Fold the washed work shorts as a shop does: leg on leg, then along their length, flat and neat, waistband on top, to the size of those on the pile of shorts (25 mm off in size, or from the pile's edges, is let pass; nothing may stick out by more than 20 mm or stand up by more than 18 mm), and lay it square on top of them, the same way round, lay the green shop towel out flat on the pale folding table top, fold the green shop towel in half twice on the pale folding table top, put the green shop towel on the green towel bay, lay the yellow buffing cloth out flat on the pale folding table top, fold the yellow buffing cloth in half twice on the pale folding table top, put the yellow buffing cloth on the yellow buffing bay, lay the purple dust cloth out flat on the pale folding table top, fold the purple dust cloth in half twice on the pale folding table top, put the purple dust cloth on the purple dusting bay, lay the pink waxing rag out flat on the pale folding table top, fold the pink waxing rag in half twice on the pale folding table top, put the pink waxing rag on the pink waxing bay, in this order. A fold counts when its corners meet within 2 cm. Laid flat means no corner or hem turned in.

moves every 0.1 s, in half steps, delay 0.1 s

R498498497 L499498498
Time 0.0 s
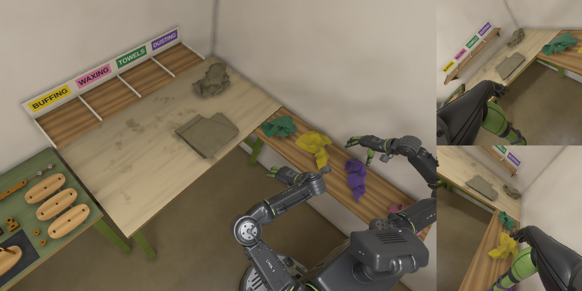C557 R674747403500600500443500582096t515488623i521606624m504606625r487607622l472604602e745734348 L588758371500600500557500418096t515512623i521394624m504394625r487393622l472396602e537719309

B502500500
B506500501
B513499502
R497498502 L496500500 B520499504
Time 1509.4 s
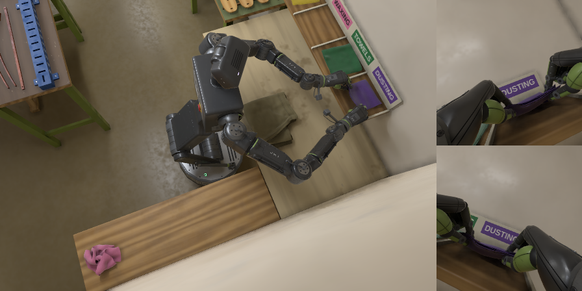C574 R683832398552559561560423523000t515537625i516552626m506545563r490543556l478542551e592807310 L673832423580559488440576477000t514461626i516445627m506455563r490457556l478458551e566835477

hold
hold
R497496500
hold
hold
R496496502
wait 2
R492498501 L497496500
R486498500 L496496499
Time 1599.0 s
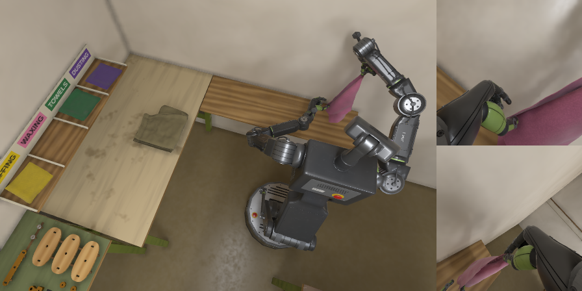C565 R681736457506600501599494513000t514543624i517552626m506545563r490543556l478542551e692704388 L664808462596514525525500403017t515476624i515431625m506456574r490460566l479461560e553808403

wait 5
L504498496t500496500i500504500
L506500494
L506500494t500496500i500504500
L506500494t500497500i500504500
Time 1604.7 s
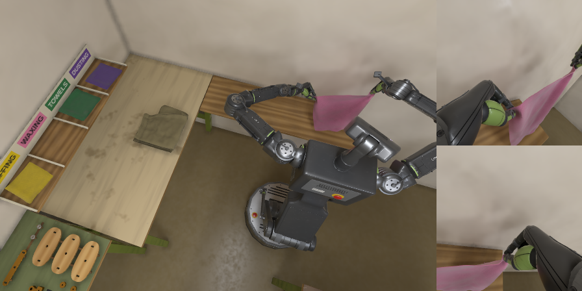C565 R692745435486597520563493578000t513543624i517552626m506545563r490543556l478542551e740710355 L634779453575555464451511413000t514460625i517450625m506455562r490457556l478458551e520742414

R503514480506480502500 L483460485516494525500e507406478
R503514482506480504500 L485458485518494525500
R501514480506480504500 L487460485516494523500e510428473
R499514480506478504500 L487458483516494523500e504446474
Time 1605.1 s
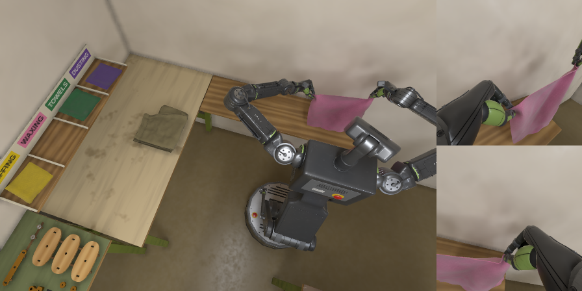C565 R692748432481596522550490586000t513543624i517552626m506545563r490543556l478542551e746716349 L630772450566571474452512413000t514460625i517450625m506455562r490457556l478458551e521722409

R497514482506478504500 L487460483516492523500e498464476
R497514482506478504500 L487458485516490523500e499474480
R497516480506480502500 L487458487514490523500e499482486
R497514482506480502500 L487460487513490521500e501486490
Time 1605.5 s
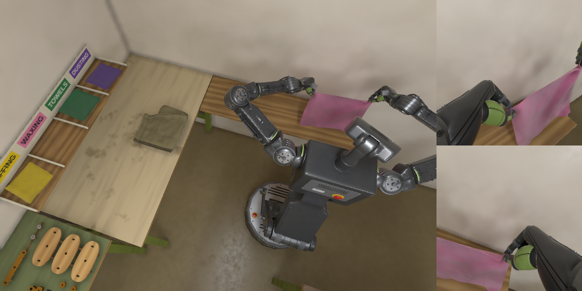C565 R691751428475594523535487593000t513543624i517552626m506545563r490543556l478542551e751722342 L626764448554583487456515412000t514460625i517450625m506455562r490457556l478458551e520713403

R497514486504482504500 L487464485511490519500e502490494
R497512488504484504500 L489472487509492517500
R497508490504488502500 L493476490509494513500e506492500
R497504492502492500500 L496484494505498508500
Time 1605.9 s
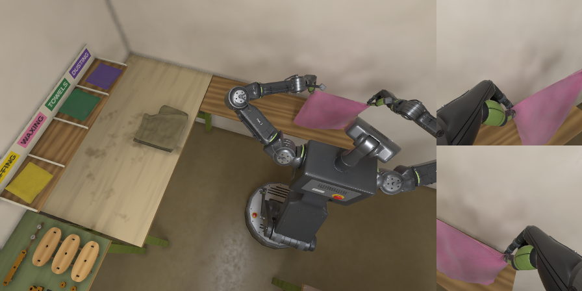C565 R690755425470593523523484596000t513543624i517552626m506545563r490543556l478542551e754727337 L623757446541591498460516410000t514460625i517450625m506455562r490457556l478458551e520710401

L498492496502500504500
R498498498 L498496498
L498498498500500500500
hold
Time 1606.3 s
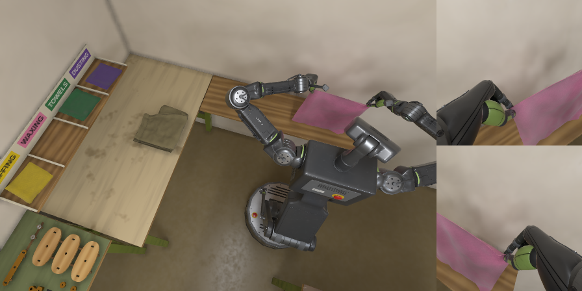C565 R690755424469592523519483597000t513543624i517552626m506545563r490543556l478542551e754728336 L623755446537593501460517410000t514460625i517450625m506455562r490457556l478458551e521710401

hold
hold
R498498498
hold
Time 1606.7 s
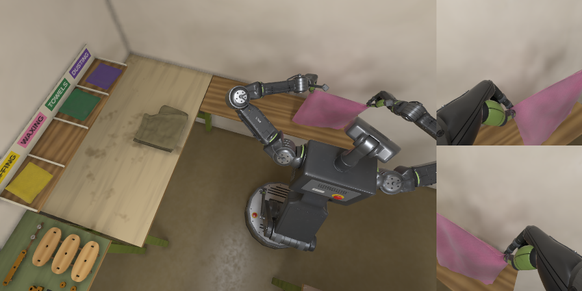C565 R690755425469592523520483597000t513543624i517552626m506545563r490543556l478542551e754728336 L623755446538593501460517410000t514460625i517450625m506455562r490457556l478458551e521710401

hold
hold
hold
hold
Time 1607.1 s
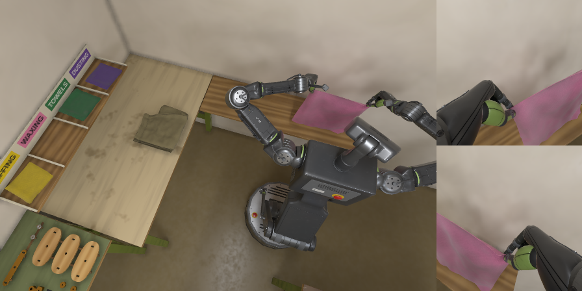C565 R690755425469592523520483597000t513543624i517552626m506545563r490543556l478542551e754728336 L623755446538593501460517410000t514460625i517450625m506455562r490457556l478458551e521710401

hold
hold
hold
hold
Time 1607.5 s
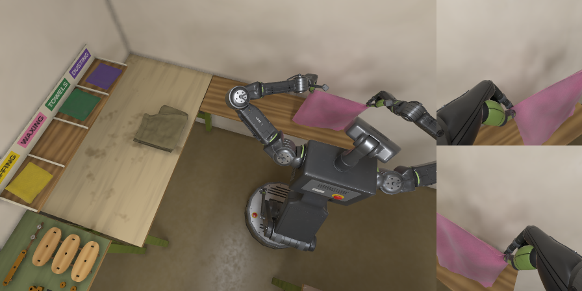C565 R690755425469592523520483597000t513543624i517552626m506545563r490543556l478542551e754728336 L623755446538593501460517410000t514460625i517450625m506455562r490457556l478458551e521710401

hold
hold
hold
hold
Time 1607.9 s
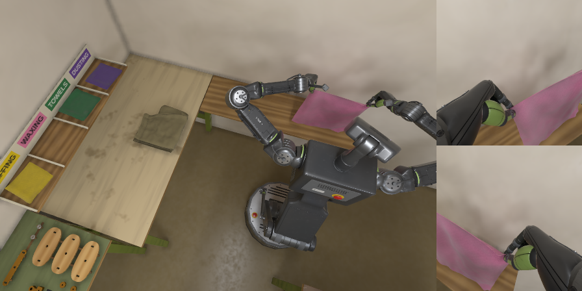C565 R690755425469592523520483597000t513543624i517552626m506545563r490543556l478542551e754728336 L623755446538593501460517410000t514460625i517450625m506455562r490457556l478458551e521710401

hold
hold
hold
hold
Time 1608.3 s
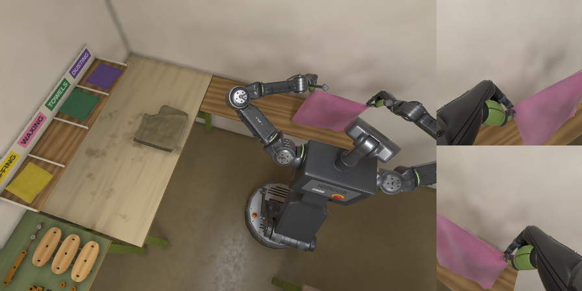C565 R690755425469592523520483597000t513543624i517552626m506545563r490543556l478542551e754728336 L623755446538593501460517410000t514460625i517450625m506455562r490457556l478458551e521710401

hold
hold
hold
hold
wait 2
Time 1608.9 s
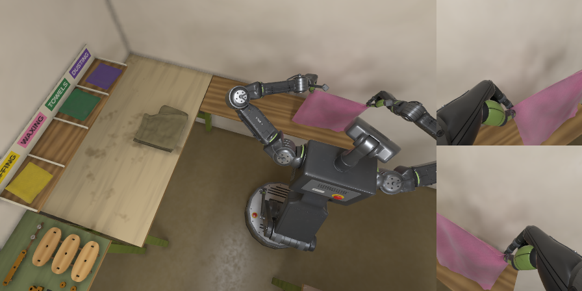C565 R690755425469592523520483597000t513543624i517552626m506545563r490543556l478542551e754728336 L623755446538593501460517410000t514460625i517450625m506455562r490457556l478458551e521710401

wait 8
B500501501
B500502505
B500505511
B501509519
